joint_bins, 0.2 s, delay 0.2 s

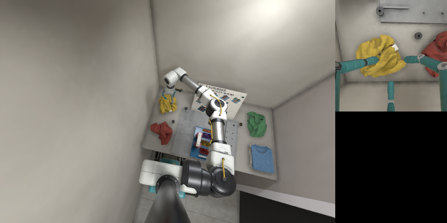R joints 77 6 -86 57 -103 85 85, 598 81 1002, 0 0 -100, -82 57 0, 63, tips 0 -38 199, 33 19 200, -33 18 200. Torso joints 527. Base. Camera 36 6 2028, 40 7 -92, 16 -99 0

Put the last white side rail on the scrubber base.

127 128 127 128 128 127 128 92 128 128 128 128 128 128 128 128 128 115 128 128 128
